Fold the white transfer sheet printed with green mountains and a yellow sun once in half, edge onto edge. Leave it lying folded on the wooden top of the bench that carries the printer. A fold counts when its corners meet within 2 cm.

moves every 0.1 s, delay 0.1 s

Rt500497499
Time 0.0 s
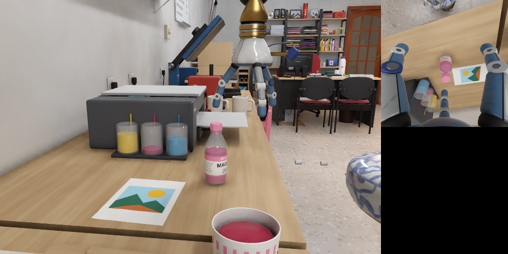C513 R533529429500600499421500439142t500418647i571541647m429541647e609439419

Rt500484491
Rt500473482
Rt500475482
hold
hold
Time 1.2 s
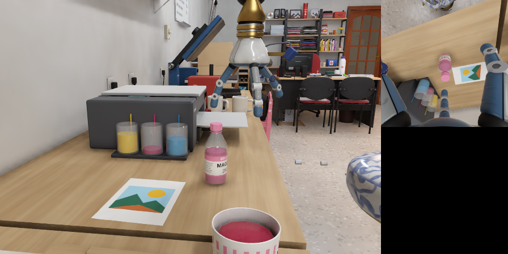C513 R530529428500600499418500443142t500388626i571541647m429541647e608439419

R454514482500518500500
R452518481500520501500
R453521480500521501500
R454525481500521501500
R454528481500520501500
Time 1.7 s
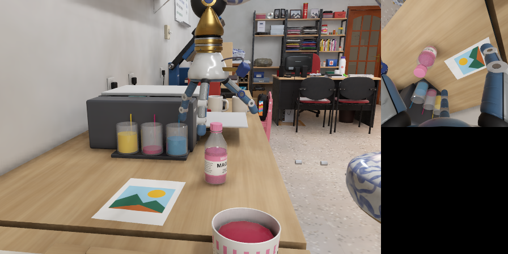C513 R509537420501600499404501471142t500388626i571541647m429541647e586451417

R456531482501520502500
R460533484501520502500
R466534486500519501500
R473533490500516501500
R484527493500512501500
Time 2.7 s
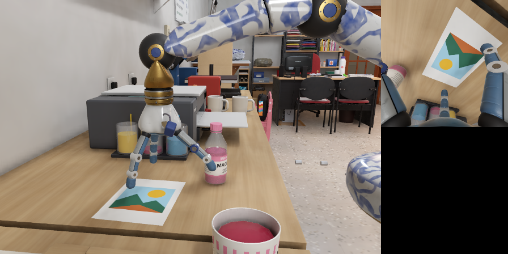C513 R482562409500600500402500520142t500388626i571541647m429541647e562481410

R501508500
R501518500
R501526500
R500526500499500500500
R500522500
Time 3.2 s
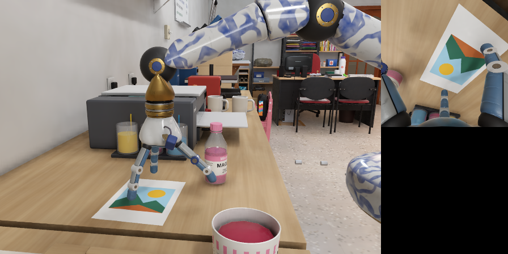C513 R482569409500600500402500520142t500388626i571541647m429541647e561483410

R500515500
R501508500
hold
hold
hold
R500500500
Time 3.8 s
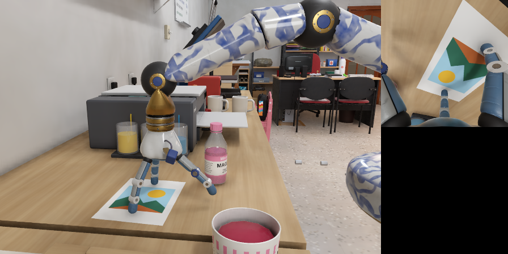C513 R483576409500600499402500520142t500388626i571541647m429541647e559485411

hold
R500501500501499500500
R500501500
R500501500
R500501500
R500502500
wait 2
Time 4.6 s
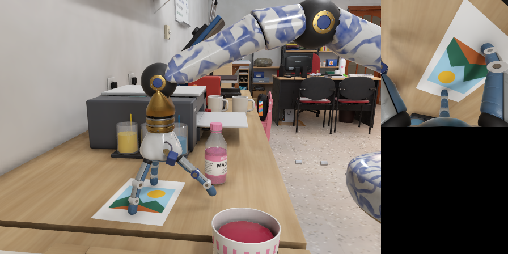C513 R483576409500600500402500519142t500388626i571541646m429541647e559486410

Ri497498500m502499500
Ri490494503m511494503
Ri478488506m522488506
Ri478488505m522488505
Ri478488505m522487504
Ri478488503m522487502
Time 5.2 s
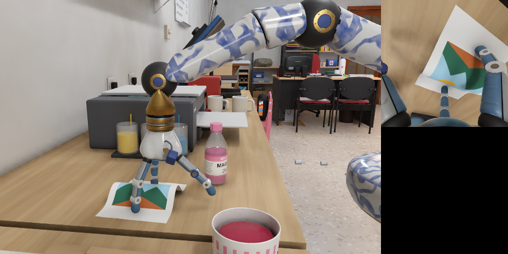C513 R482576409499600500402499519142t500388626i560535650m442534651e560485410

Ri478488501m522487501
Ri478487500m518490499
Ri479487499m515492498
Ri479487497m515492497
Ri480486496m509495496
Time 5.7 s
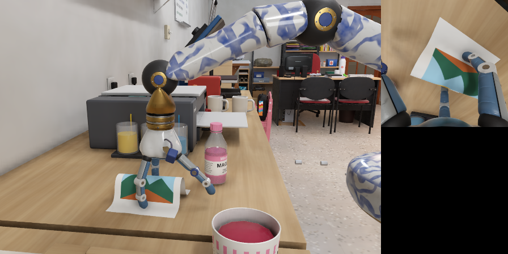C513 R482575409498600500402498519116t500388626i540524652m466520651e560485410

Ri481486495m506496496
Ri482487493
R502501501i488492494
R502494501501501498500i497499496
R501487500i507506501m499500500
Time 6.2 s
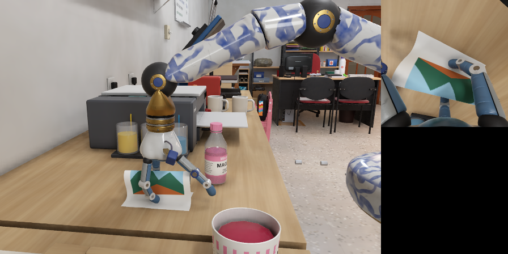C513 R482576409499600500402499519088t500388626i515506644m476514646e560485410

R501481500i510507503
R502480500i508506503
R504481499i505503502
R503486499
hold
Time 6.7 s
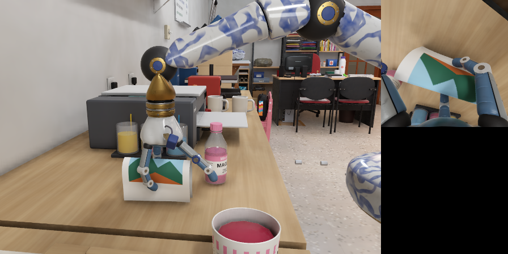C513 R483567409500600500402500520095t500388626i523513646m475514646e561481410

Ri501501500
hold
hold
Ri490494501m510495501
Ri491495502m509495502
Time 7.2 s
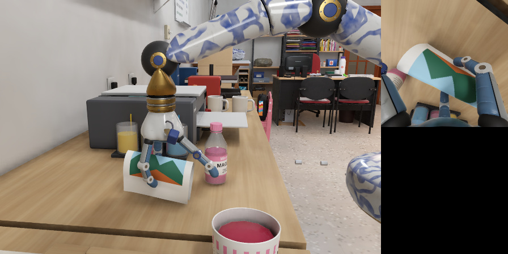C513 R484566409501600500402500520097t500388626i525514646m475514646e562481410

Ri490494501m510494501
Ri491495499m509495499
hold
hold
hold
